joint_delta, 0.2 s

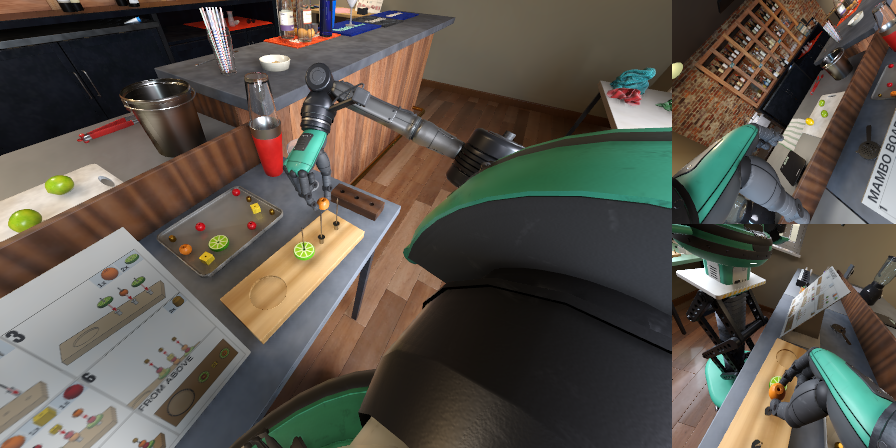R joints 51 62 -41 91 113 -107 -61, 374 -297 166, -34 -6 -94, -15 99 -1, 11, tips 17 28 125, 15 64 126, 7 45 66, -10 42 58, -21 40 53. L joints 84 121 -39 123 115 -66 -7, 320 422 454, 35 10 -93, -91 28 -31, 96, tips 15 12 123, 21 -106 124, 4 -106 125, -13 -107 122, -28 -104 102. Torso joints 333. Base. Head -43 46. Camera 79 -55 509, 48 -47 -74, -68 -73 3

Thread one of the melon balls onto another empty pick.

R504501486497503501493489t501507499i501494499m500500500r500500500l500500500 L501501500500500500500500 B500500500
